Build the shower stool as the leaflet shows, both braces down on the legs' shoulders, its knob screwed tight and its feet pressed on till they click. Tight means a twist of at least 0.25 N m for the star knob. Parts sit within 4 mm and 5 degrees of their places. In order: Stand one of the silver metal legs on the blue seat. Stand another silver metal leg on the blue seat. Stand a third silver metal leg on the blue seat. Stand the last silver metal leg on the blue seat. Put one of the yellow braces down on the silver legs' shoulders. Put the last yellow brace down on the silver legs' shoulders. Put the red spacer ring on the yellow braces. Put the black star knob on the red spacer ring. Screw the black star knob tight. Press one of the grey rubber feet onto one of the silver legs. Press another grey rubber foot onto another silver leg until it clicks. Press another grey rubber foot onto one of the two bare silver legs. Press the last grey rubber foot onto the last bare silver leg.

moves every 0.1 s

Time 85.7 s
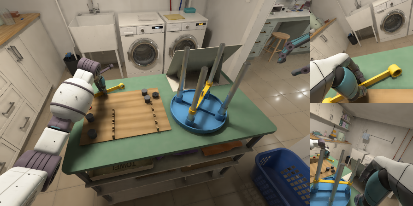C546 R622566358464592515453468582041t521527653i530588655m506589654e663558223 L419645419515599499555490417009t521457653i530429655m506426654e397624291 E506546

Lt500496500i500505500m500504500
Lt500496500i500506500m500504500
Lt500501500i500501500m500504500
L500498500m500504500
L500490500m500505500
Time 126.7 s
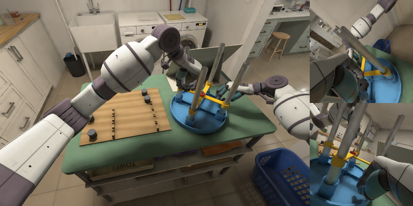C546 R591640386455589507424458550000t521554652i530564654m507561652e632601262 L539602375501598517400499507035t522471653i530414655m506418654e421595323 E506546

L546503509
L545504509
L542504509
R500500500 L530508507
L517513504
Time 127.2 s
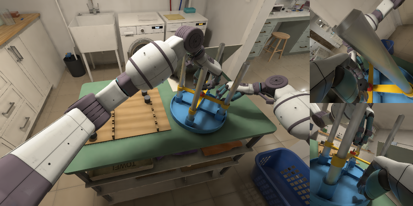C546 R591640386455589507424458550000t520554652i529564654m506561652e632601262 L558605379500599517400499507035t522471653i530414655m506418654e440593326 E506546

L506510502
hold
hold
hold
L500501500
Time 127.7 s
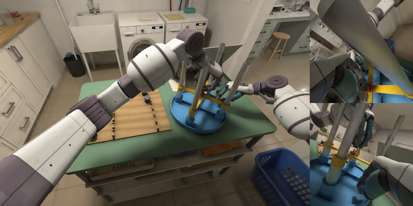C546 R591640386455589507424458550000t520554652i529564654m506561652e632601262 L560607379501598518400500506035t522471653i530414655m506418654e441594326 E506546

hold
hold
hold
L500501500500501500500
hold
hold
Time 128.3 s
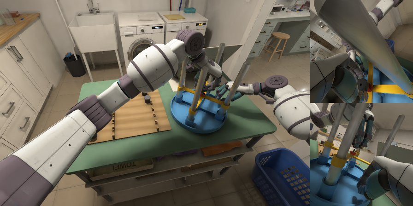C546 R591640386455589507424458550000t520554652i529564654m506561652e632601262 L560608379501598518400500507035t522471653i530414655m506418654e441594325 E506546

hold
R498506500 L501500501499500499500
R497511500 L501501501498500498500
R496513500 L501504501498500498500
R497510501 L500505501
R498509500e500500501 L500505500
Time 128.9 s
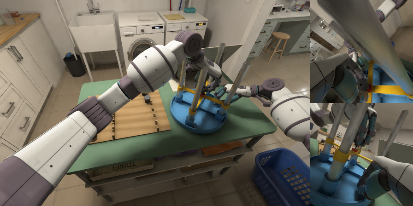C546 R590644386455589507424458550000t520554652i529564654m506561652e631603262 L560609380503599515400502507035t522471653i530414655m506418654e442595325 E506546

R500507500 L500505500
R500507500 L500506500
L500505501
L501504501499500500500
hold
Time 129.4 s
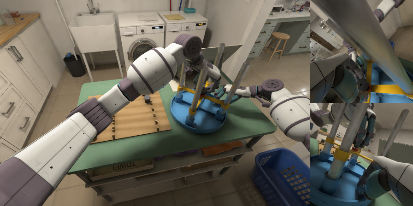C546 R590645386455589507424458550000t520555651i529565655m506561652e631603262 L560611380503599515400502507035t522471653i530414655m506418654e442596325 E506546

hold
Lt502487498i499510498m500503499
L500501501t501496500i500504500m500501500
Lt500501500i500499500m500499500
L500501501
Lt500501500m500499500
Li500499500m500499500
Lt500503500i500497500m500497500
Lt500506500i500492500m500490500
Lt500508500i500491499m500489500
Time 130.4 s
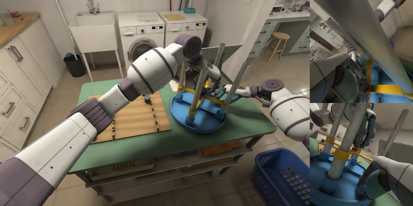C546 R590645386455589507424458550000t520555651i529565655m506561652e631603262 L560611380503599515400502507045t521476653i530409655m506412654e442596325 E506546

Lt500505500i500494499
Lt500502500i500498500
hold
hold
L501500501
L501500501499500501500
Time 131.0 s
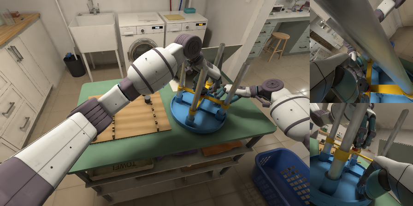C546 R590645386455589507424458550000t520555651i529565655m506561652e631603262 L560611380503599515400502507057t521481653i530403655m506404654e442596325 E506546

L502502502494499508500
L503504503489499515500t500497500i500502500m500501500
L504504504488499517500t500494500i500506500m500505500
L504504504489500516500t500491500i500509500m500508500
L502502503492500512500t500495500i500506500m500510500
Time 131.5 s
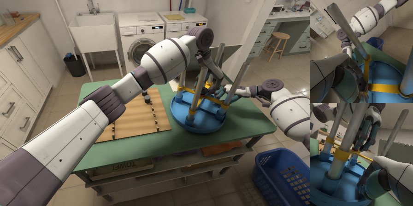C546 R590645386455589507424458550000t520555651i529565655m506561652e631603262 L560613380479598498403479508043t521474653i530411655m506410654e454586329 E506546

L501501502495503507500t500496500i500506500m500504500
L499502500500517503500t500501500i500502500m500499500
L499501499503533500500t500494499i500506499m500500499e511486504
L499500499503542499500t501489498i500508498m500503499
L499500499501544500500t501485497i500510497m500505499
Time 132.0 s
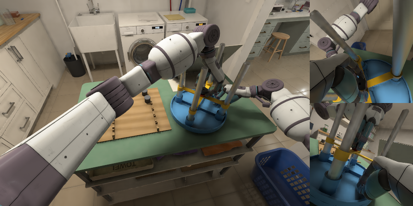C546 R590645386455589507424458550000t520555651i529565655m506561652e631603262 L560613380478597510417475550036t522470653i530414655m506414654e462578331 E506546

L499500500499544500500t500488497e518467507
L499500500499542501500t500491498i500509498e514455510
L498499501499535501500t500497499i500502500m500499500e510456508
L499498501499522500500t501501500i500499500m500498500e507465506
L500499501499492500500t501501500i500499500e490481506
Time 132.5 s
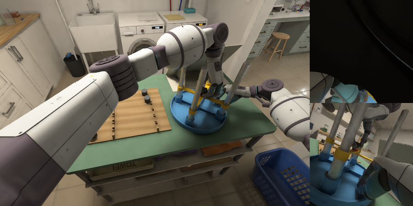C546 R590645386455589507424458550000t521555651i529565655m506561652e631603262 L559613380486597521457475587037t522470653i530412655m506413654e468561334 E506546

L501499502500463500500t501501500i500499500m500498500
L502501502500448500500t500501500i500499500e464508504
L503500503500446499500t500503500i500497500m500497500
L503500503499447499500t500508500i499492500m500493500
L502501503498448499500t500508501i499491500e467506501
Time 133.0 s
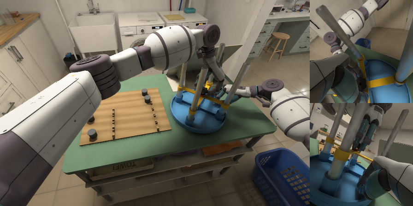C546 R590645386455589507424458550000t520555651i529565655m506561652e631603262 L560613380474596504408474530045t522474653i530408655m506409654e454562336 E506546

L501501503498448498500t499497501i499504500m500503501
L501501504499450498500i500507500m500505501
L501501503500451498500i500510500
L501501503500452499500t500495500i500504500m500505500
L501502502501452499500t501497499i500501499m500501499e491518496
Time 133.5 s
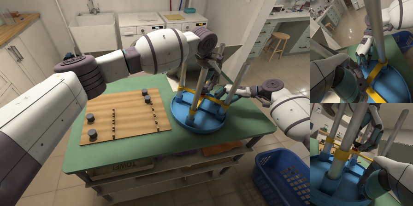C546 R590645386455589507424458550000t520555651i529565655m506561652e631603262 L560612381483597480422475443040t519473654i530413655m506413655e443562337 E506546

L501501502501455499500t503491498i500503499m500502499
L501502502501464499500t503485497i500507499m500503499
L502499502501483500500t503483497i500508499m500504499e500495501
L503500501501512500500t503482496i500508498m500504499e496472506
L504500500501535500500e495458508
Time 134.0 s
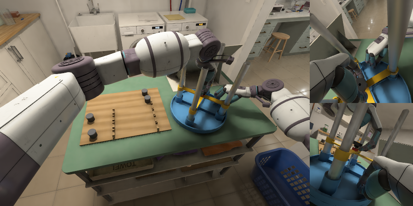C546 R590645386455589507424458550000t520555651i529565655m506561652e631603262 L560613380489597477438476425036t520471653i530415654m506416653e441563337 E506546

L503499501500544499500t503484497e500470505
L503499501499545499500
L503499500499546499500e514499500
L502499499500547499500t500485497
L502499499500548499500e524501500
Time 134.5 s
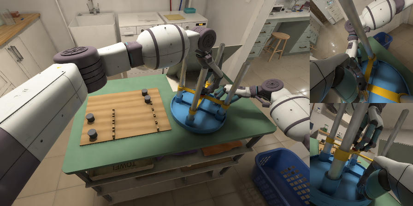C546 R590645386455589507424458550000t520555651i529565655m506561652e631603262 L560613380476597493403475494035t521470653i530414654m506416654e445556338 E506546

L501500498500549500500
L501499498501550500500
L500499498501551499500e532499497
L499500499500553499500
L498499499500551500500t501491498i500507498m500502499
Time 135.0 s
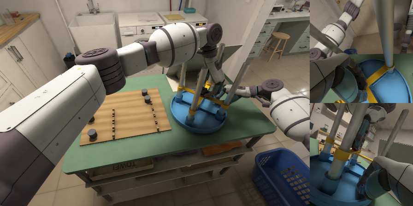C546 R590645386455589507424458550000t520555651i529565655m506561652e631603262 L560613380482597516435476572035t520469653i530413654m505414654e459556336 E506546

L499499499500540501500t500498500i500503500m500501500e530492497
L499499500500527501500t501501500i500501500e519487499
L499499501499514501500t501501500i500499500m500499500
Lt500501500
Lt500501500
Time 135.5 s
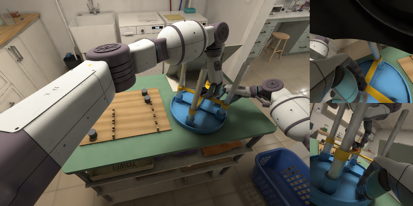C546 R590645386455589507424458550000t520555651i529565655m506561652e631603262 L559613380488597521463476590039t520471653i530410655m505412654e468553335 E506546

Lt500503500i500498500m500498499
Lt501508500i500493500m501493499
Lt501508500i500491500m501490500
L501501500500497500500t501506500i500494500
L502502501500480500500i500499500m500497501
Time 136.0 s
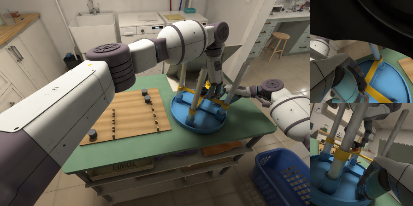C546 R590645386455589507424458550000t520555651i529565655m506561652e631603262 L560613380486597521459475588057t521479653i530402655m506402654e468553335 E506546

L502502501500459500500i500502500m500501500e472504505
L501501502500448500500
L501500503501447500500m500501500
L502501503500448499500e464500504
L503501503498449499500
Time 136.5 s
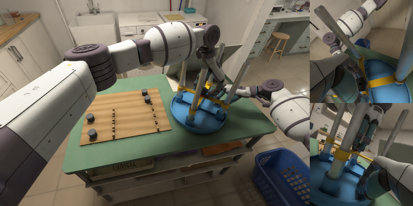C546 R590645386455589507424458550000t520555651i529565655m506561652e631603262 L560613380474597502406474524056t521480653i530404655m506404654e453554338 E506546

L502500504497451498500t500498500i500502500m500502500
L501501504498453498500t500495500i500505500m500505500e474493502
L500501504500454499500t500492500i500509500m500508500e475488501
L500500503501455499500t500495500i500502500m500502500e481490501
L500501502501456499500t500497500i500502500m500501500e487512498
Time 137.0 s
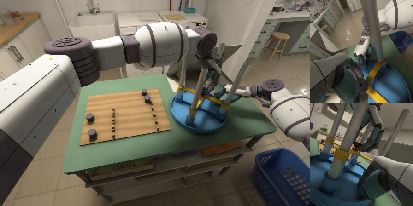C546 R590645386455589507424458550000t520555651i529565655m506561652e631603262 L561612381483597481419475448045t521475653i530410655m506409654e442550339 E506546

L500501502501457499500t501492499i500503499m500501499e495535495
L500502503501462500500t502487498i500508499m500504499e500535495
L500502503501471500500t502486497i500507498
L502501502501495500500t502485497i500507499m500505499e500487502
L503501501500523501500t502484497i500507499e498469504
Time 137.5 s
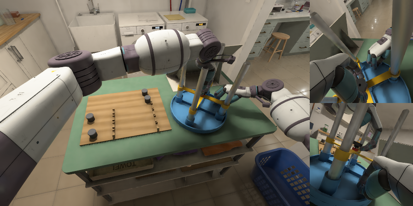C546 R590645386455589507424458550000t520555651i529565655m506561652e631603263 L561613380492597476445476420038t520472653i530414654m506414653e440559338 E506546

L502500501500540501500e501473504
R500506500499500500500 L501501501500546500500e505489502
L501501501499546499500
L501501500499547500500t500486497
L501501500500547500500e522508499
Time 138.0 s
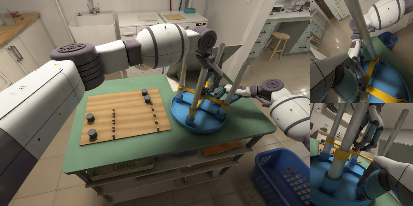C546 R590645386455589507424458550000t520555651i529565655m506561652e631603262 L561613380477597490404475484036t522471653i530414654m506414653e444554338 E506546

L500501500500548500500
L500501500501550500500
L499501500502552500500e531501498
L498501500501553500500t498488498i499509498m500503500
L498501500500554500500t498487498i499511498m500505500e538494496
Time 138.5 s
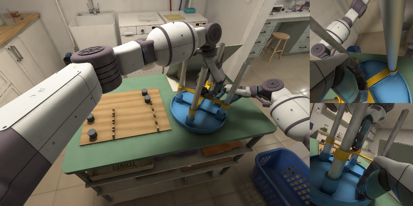C546 R590644386455589507424458550000t520555651i529565655m506561652e631602262 L560612380480597514427476564036t522469653i530413654m506413654e457555337 E506546

L499501501499547501500t499494499i500506499m500503500
L499501502500536501500t501500500i501500500m500500499e528490496
L500501502500510501500t501501500
L501501502500477501500i500499500m500499500e486496503
L501502503500454501500t500501500m500499500
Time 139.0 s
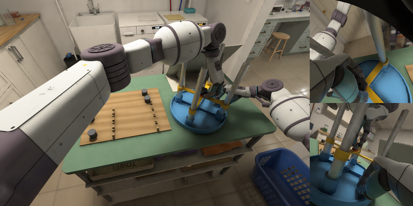C546 R590645386455589507424458550000t520555651i529565655m506561652e631603263 L560613380481597517438475575039t522471653i531411655m506412654e464553336 E506546

Rt506530485 L502500503500447500500t500501500i499499500m500498500
L503500503500447499500t500505500i499495500m500495500e464499505
L503500503499449499500t500508500i499491500m500493500
L501500503497450499500t499499500i499500500m500499501
L501501503498452499500t499494500i500505500m500504501e473493502
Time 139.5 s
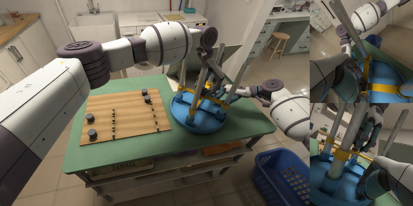C546 R590645386455589507424458550000t520555651i529565655m506561652e631603262 L560613380475597493403475497048t522475653i530407655m505407654e448552338 E506546

L501500503499454499500t499494500i500508500m500504501
L501500503501456499500t500499500i500505500m500505500e480486501
L501501502501456499500t501499500i500501500m500501500e484500499
L501501502501456499500t502492499i500503499m500502499e490523497
L500502501501459499500t503486497i500506498m500503498e498537496
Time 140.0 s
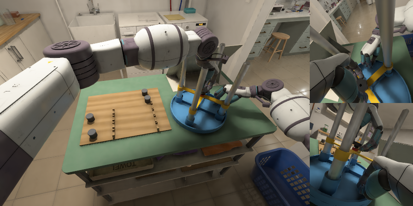C546 R590645386455589507424458550000t520555651i529565655m506561652e631603263 L561613381486597478428475435041t520474653i530413655m505412654e440552339 E506546

L500502502501467500500t503483497i500508498
L501501502501484500500e501499500
L503501501501512501500t503484497i500508499m500502500e500485502
L503501501500535501500
L502501500500545500500
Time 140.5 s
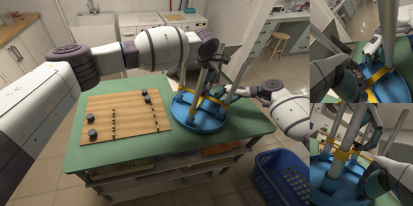C546 R590645386455589507424458550000t520555651i529565655m506561652e631602263 L561613380486597479428475436037t521472653i530415654m505415653e440555338 E506546

L502501500499547500500e507501499
L501501500500547500500e514497501
L501501499500547500500t501485497i499508498
L501501499500548500500t500485497
L500501499500549500500e529503498
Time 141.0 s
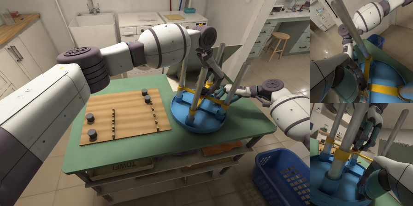C546 R590645386455589507424458550000t520555651i529565655m506561652e631602262 L560612380475597497403476509036t522470653i530413654m505415653e447556338 E506546

L499501499501551500500
L499501499502553500500
L498501499501554500500t499488497i500511498m501504499e537496497
L498501500500552501500t499491498i500507498m501503499
L498501501499541501500t501498500i500502500m500501500
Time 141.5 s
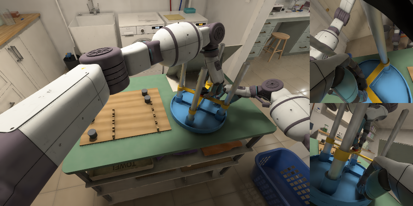C546 R590645386455589507424458550000t520555651i530565655m506561652e631603262 L560613380485597519447476581036t520469653i530412654m506414654e462556336 E506546

L499501501499528502500t501501500i500499500m499500500e522489497
L499501501500514502500m500499500
Lt500501500i500499500m500499500
Lt500501500m500499500
L500500501t500504500i500497500m500497500
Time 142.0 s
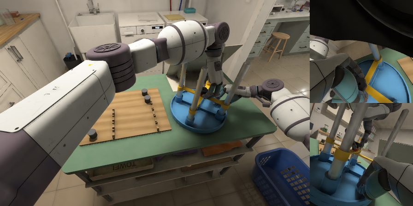C546 R590645386455589507424458550000t520555651i530565655m506561652e631602262 L559613380487597521462475589040t521471653i530410655m505411654e468553335 E506546

Lt500508500i499492500m500492500
Lt500508500m501490500
L501501501500492500500i500496500m501494500
L502501501500471500500t500503500m501499500e480502503
L502501502500454499500i500501500
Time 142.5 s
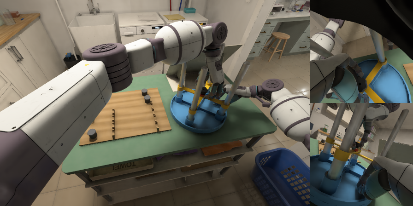C546 R590645386455589507424458550000t520555651i530565655m506561652e631603262 L559613380481597518441474577057t521480653i530403655m506403654e465553336 E506546

R499506500 L502501503500447499500i500501500
L502501502500447499500e461501504
L502500502499449499500
L502500503498450499500
L501501504498451499500t500497500i500504500m500503500e473495502
